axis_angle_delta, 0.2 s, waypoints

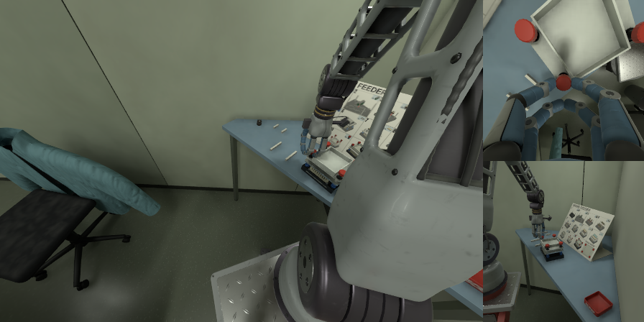R 657 -214 112, 0 0 -100, -96 29 0, 20, tips 19 -17 147, 18 18 147, -18 7 143, -18 -6 143. Base. Camera 307 166 527, 66 -21 -73, -30 -95 0

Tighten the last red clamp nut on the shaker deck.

position: -0.6 0.1 0.2; rotation: 0.00 0.00 1.00 19.2; gripper: 2.1; thumb: 0.0 -0.1 0.0; index: 0.0 0.1 0.0; middle: 0.0 0.1 0.0; ring: 0.0 -0.1 0.0
base: 0.0 0.0 0.0
